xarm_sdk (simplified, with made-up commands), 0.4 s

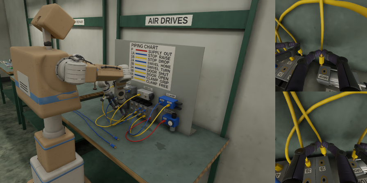R 512 -83 25, 34 13 -93, 2 99 14, 0, tips 0 -8 146, 0 9 147. L 512 25 48, 34 -26 -90, 4 97 -26, 0, tips 0 10 147, 0 -6 147. Base. Camera -341 -999 631, 70 64 -31, 69 -72 6
right.set_servo_cartesian([512.1, -82.8, 25.5, 171.2, 19.6, 176.0])
right.set_gripper_position(1)
right.move_thumb(0.0, -8.1, 146.4)
right.move_index(0.0, 8.6, 147.4)
left.set_servo_cartesian([511.5, 24.5, 47.5, -164.0, 19.7, -176.8])
left.set_gripper_position(0)
left.move_thumb(0.0, 9.5, 147.1)
left.move_index(0.0, -5.8, 147.1)
base.move(0.0, 0.0, 0.0)

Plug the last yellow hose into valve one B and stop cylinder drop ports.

right.set_servo_cartesian([526.6, -89.9, 31.4, 171.2, 19.7, 176.0])
right.set_gripper_position(0)
right.move_thumb(0.0, 6.3, 139.3)
right.move_index(0.0, -12.9, 136.3)
left.set_servo_cartesian([523.8, 30.8, 51.5, -163.9, 19.8, -176.6])
left.set_gripper_position(3)
left.move_thumb(0.0, -5.9, 139.9)
left.move_index(0.0, 14.6, 136.8)
base.move(0.0, 0.2, 0.0)
